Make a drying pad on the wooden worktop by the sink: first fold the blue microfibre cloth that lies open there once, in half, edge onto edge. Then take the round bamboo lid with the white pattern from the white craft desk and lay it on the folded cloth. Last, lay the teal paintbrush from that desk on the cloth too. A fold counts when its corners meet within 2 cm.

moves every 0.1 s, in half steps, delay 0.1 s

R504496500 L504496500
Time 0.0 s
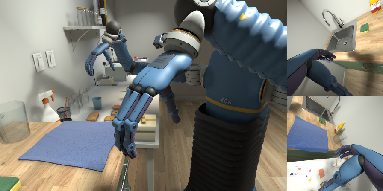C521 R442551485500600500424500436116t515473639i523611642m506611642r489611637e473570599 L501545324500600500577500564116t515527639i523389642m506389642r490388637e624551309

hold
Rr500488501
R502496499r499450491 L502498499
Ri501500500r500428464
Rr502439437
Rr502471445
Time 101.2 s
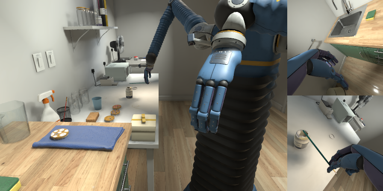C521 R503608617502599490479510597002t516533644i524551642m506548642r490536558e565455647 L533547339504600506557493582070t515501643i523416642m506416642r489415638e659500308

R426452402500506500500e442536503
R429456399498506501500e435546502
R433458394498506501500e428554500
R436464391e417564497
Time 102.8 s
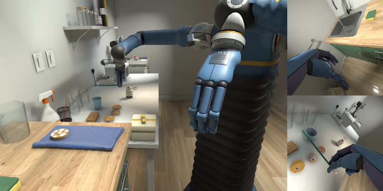C521 R456585527501599490494510599002t515533644i524551642m507548642r490536558e496516625 L532547339504600506557493582070t515501643i523416642m506416642r489415638e659500308

R501496484
R500496485e484506483 L503496501
R496496482e484498483 Le495500503
R494494483e484496483
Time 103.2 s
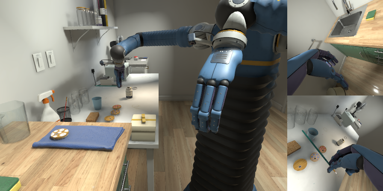C521 R456584524501599490494510599002t515533644i524551642m507548642r490536558e493518621 L533547339504600506557493582070t515501643i523416642m506416642r489415638e660500308

R496496482e483502482 L504500498
R498492481e484500483
R500494485498502501500e485498483
R500494485e485498483
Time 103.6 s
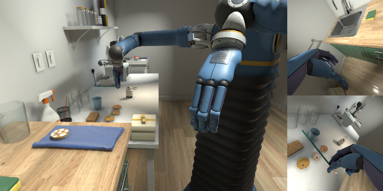C521 R454584520501599490494510599002t515533644i524551642m507548642r490536558e490517618 L532547339504600506557493582070t515501643i523416642m506416642r489415638e660500308

R499494483e484500481
R499496483e484502479 L503498501
R497494484e484500481
R497494484e484496479
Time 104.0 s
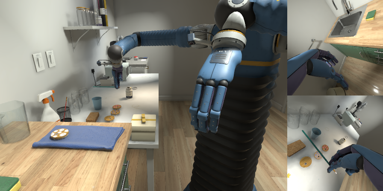C521 R453584516501599489494511599002t515533644i524551642m507548642r490536558e488517615 L532547339504600506557493582070t515501643i523416642m506416642r489415638e659500308

R492492453500502500500e464494455
R485490415501504502500e439496416
R484492384501504502500e426496387
R487494372500506500500e427494375 L503500497
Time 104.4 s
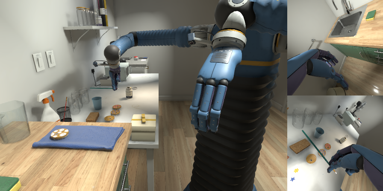C521 R451583504500599489496511599002t515533644i524551642m507548642r490536558e481516606 L533547339504600506557493582070t515501643i523416642m506416642r489415638e660500308

R493496366500506500500e432480373
R499498368500506500500e438458366 L504496500
R501496369498506501500e450434358
R500496368498506501500i498494497e458418352
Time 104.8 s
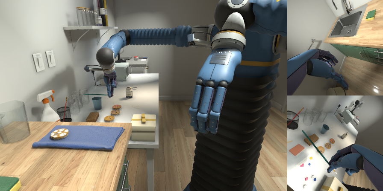C521 R449584477500599490501510599002t515533644i524551642m507548642r490536558e467511580 L532547339504600506557493582070t515501643i523416642m506416642r489415638e660500308

R502498371498506501500e469426351
R504500375500504500500e477462359
R509506381499504498500e483494373
R517510389498502496500e491488376
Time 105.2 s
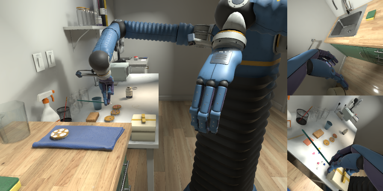C521 R449584450500600490504510599002t515533644i523551641m507548642r490536558e460497551 L533547339504600506557493582070t515501643i523416642m506416642r489415638e659499308

R520510396498502496500e498480382
R523510401498500496500e502494389
R523512406498500496500e504510395
R523516406498500496500
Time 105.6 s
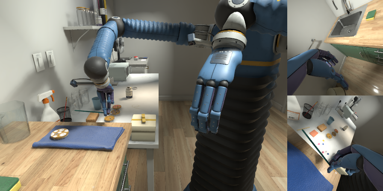C521 R453587428503599490506510599002t515533644i523551641m507548642r490536558e459495527 L533547339504600506557493582070t515501643i523416642m506416642r489415638e660499308

R520518416498502496500
R517522433498500496500i500495498
R512526455
R507528477
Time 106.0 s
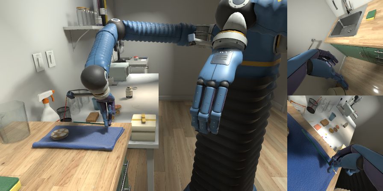C521 R457593410506599490506510599002t515533644i524551641m507548642r490536558e461500507 L533547339504600506557493582070t515501643i523416642m506416642r489415638e660500308

R503524492
R503516501
R502510504
hold
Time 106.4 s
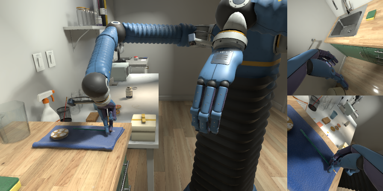C521 R458597409506599489506510599002t515533644i524551641m507548642r490536558e462502505 L533547339504600506557493582070t515501643i523416642m506416642r489415638e660500308

R499498503
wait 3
L502496504
R500496504
R499498507
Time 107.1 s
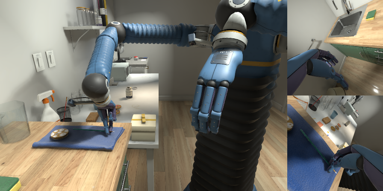C521 R458598409506599489506511599002t515533644i524551641m507548642r490536558e461502505 L533547339504600506557493582070t515501643i523416642m506416642r489415638e660500308

hold
hold
R501496502
hold
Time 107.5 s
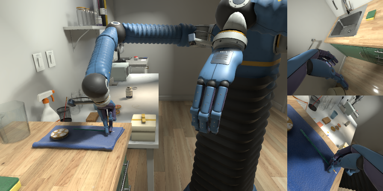C521 R457598409506599489506511599002t515533644i524551641m507548642r490536558e461502505 L533547339504600506557493582070t515501643i523416642m506416642r489415638e660500308

hold
R499500503
R495504504
R495504504
hold
